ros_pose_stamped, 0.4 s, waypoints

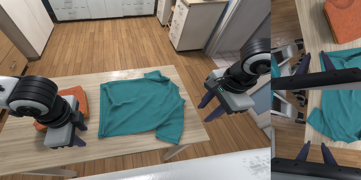R 312 -300 929, -1 0 -100, 100 0 -1, 45. L 296 159 906, 0 0 -100, 100 0 0, 44. Base. Head -8 54. Camera 142 -10 1360, 58 -8 -81, -14 -99 0
right_pose: {position: {x: 0.3124, y: -0.3002, z: 0.9288}, orientation: {x: -0.707, y: -0.707, z: 0.004, w: 0.005}}
right_gripper: {position: 0.0449}
left_pose: {position: {x: 0.2956, y: 0.1587, z: 0.9055}, orientation: {x: -0.708, y: -0.706, z: -0.001, w: 0.003}}
left_gripper: {position: 0.0442}
base: {forward: 0.0000, left: 0.0000, turn_left: 0.000}
head: {pan: -0.139, tilt: 0.941}

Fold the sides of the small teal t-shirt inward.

right_pose: {position: {x: 0.3069, y: -0.2838, z: 0.9241}, orientation: {x: -0.726, y: -0.687, z: 0.004, w: 0.004}}
right_gripper: {position: 0.0479}
left_pose: {position: {x: 0.2984, y: 0.1538, z: 0.9035}, orientation: {x: -0.707, y: -0.707, z: 0.000, w: 0.003}}
base: {forward: -0.0002, left: 0.0000, turn_left: 0.000}
